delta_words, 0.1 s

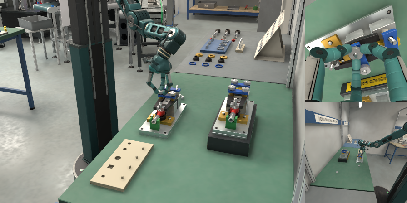R 26 573 1316, 1 100 -1, 96 -1 28, 20, tips 0 -18 151, 15 9 151, -18 10 151. Base. Camera 699, -1 43 90, 100 2 0

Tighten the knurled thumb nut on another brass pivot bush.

R left 5 up 3 away 1 tipaway 1 cw 23 close 15t500522488i472484479m531482478
